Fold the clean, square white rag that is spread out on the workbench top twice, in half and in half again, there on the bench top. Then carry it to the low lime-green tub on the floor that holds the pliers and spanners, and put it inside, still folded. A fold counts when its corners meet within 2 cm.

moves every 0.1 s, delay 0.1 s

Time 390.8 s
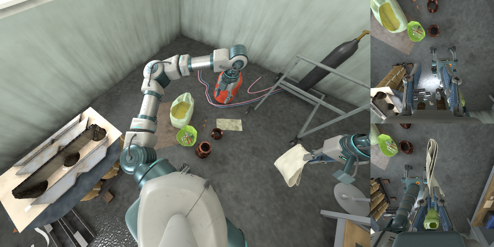C562 R615615276500600499581500442004e625584200 L547626356501600500569499427047e469592358

B487546574
B488543569
B489541565
B490538559
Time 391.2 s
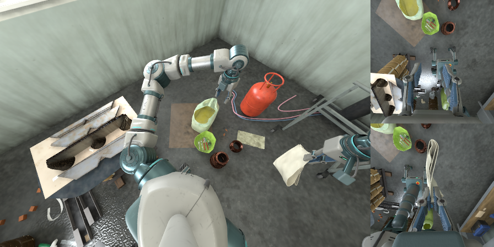C562 R615615275500600499581499442004e626584199 L547626356501600500569499427047e470592357

B492533552
B493529547
B494524540
B495519531
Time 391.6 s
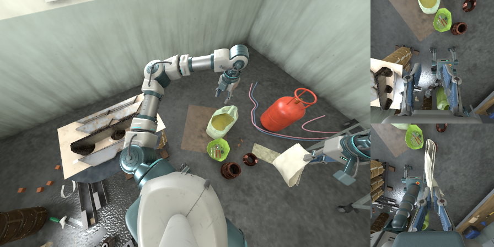C562 R616615275500600499581499442004e626584199 L548626356501600500569499427047e471592357

B497515523
B498510515
B499504507
hold
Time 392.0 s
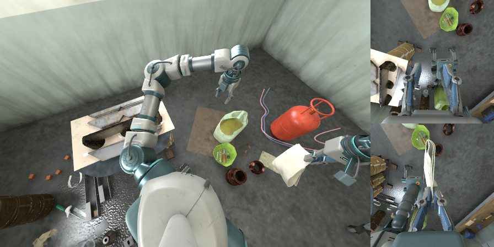C562 R616615275500600499581499441004e627584198 L548625355501600500569499427047e472592357

hold
hold
hold
hold
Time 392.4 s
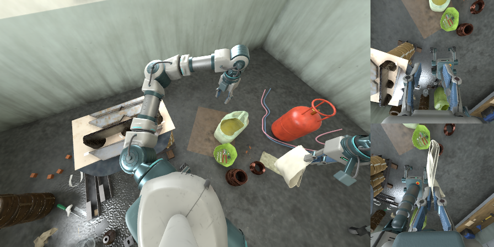C562 R616615276500600500581500441004e625585200 L548625356501600500569500427047e470592358

R498498500
hold
hold
hold
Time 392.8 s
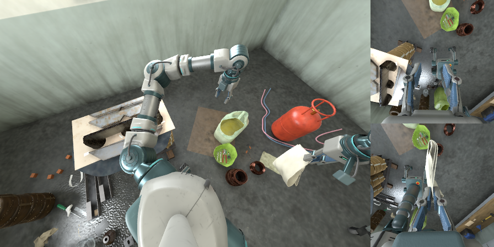C562 R615615276500600500581500442004e625584200 L547625356501600500569500427047e470592358

hold
hold
hold
B503501500
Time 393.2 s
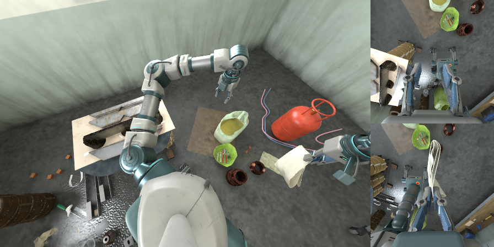C562 R615615276500600500581500442004e625584200 L547625356501600500569500427047e470592358

B512506501
B525513501
B536519501
B545523501
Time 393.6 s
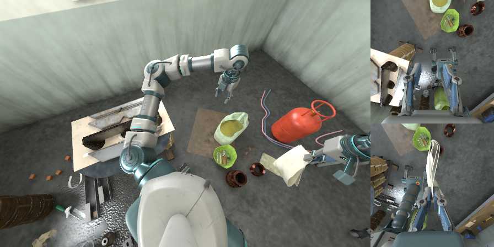C562 R615615277500600501581500441004e625584203 L547625357501600501569500427047e469592361

B551526501
L497499501 B552527502
B550525502
B544521501
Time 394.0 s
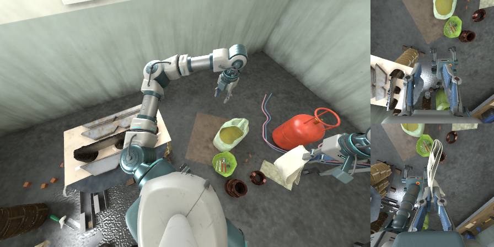C562 R615615277500600499581500442004e624584201 L547626357501600500569500428047e468592358

B536517501
B524512501
B511505500
hold
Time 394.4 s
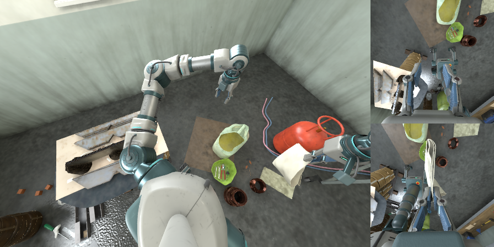C562 R615615275500600499581499442004e625584198 L547626355501600500569499427047e470592356

hold
hold
hold
hold
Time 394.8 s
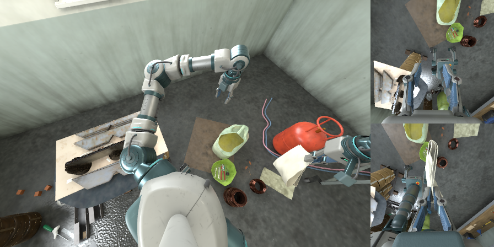C562 R616615275500600500581500441004e626585200 L548625356501600501569500427047e471592358

hold
hold
hold
hold
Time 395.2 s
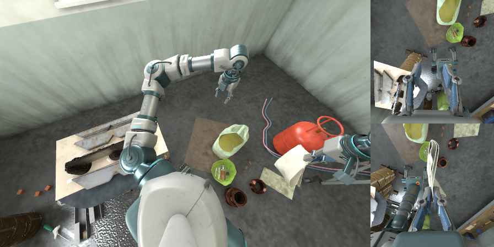C562 R615615276500600500581500442004e625584200 L547625356501600500569500427047e470592358

hold
hold
hold
hold
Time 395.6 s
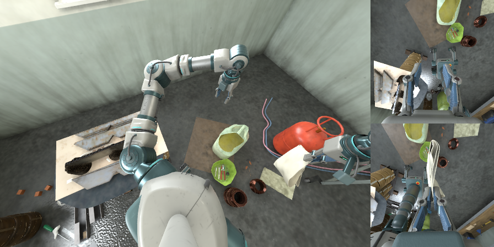C562 R615615276500600500581500442004e625584200 L547625356501600500569500427047e470592358

hold
hold
hold
hold
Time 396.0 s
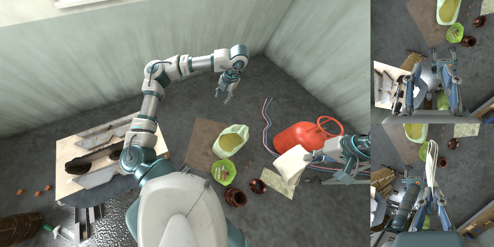C562 R615615276500600500581500442004e625584200 L547625356501600500569500427047e470592358

R501511499
R504524499500499500500 Le501496499
R508535499500498500500 L499498499
R510540498 Le500493498
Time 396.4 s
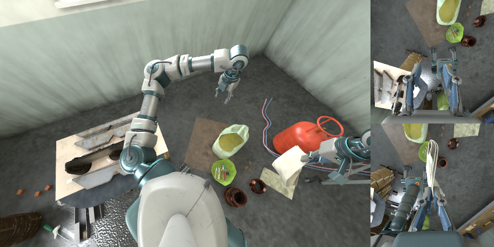C562 R617621276500600499581500442004e626587199 L548626356501600500569500427047e470591358

R511544499501498500500
R511544500 L499497500
R511543499500498499500 L498495501
R512542498500498499500e503517498 L496493500
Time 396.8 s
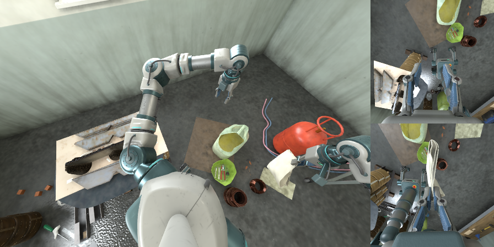C562 R622641276500600500583500444004e628596197 L547625356501600500569500428047e469589358

R512543498501498500500e502515499 L494490501
R511544498501498500500 L492489502
R511543498501498499500 L490488504
R510544499 L488486507e492490498
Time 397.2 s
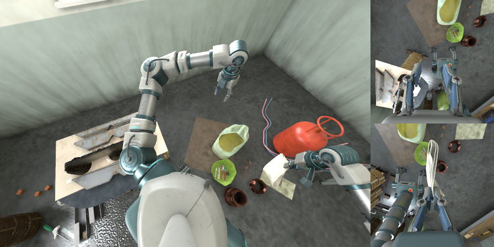C562 R627660275500600500585500447004e629603195 L545621357501600500569500427047e468588357

R509545501500498500500 L485485509e489484496
R508546501 L483485510
R508547500501498499500 L488490506
R509546500501498499500 L495496502
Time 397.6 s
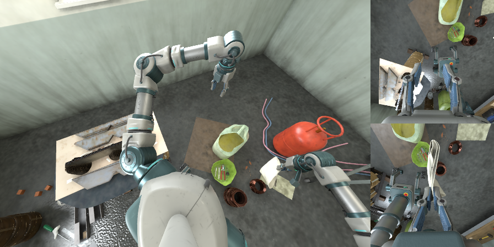C562 R632681276499600499586500449004e630612197 L540616361501600500569500427047e462583356

R510546500501498499500 L498498500
R510545499501498499500 L498498500
R511545499
R512545501501498500500e497519517 L498498500
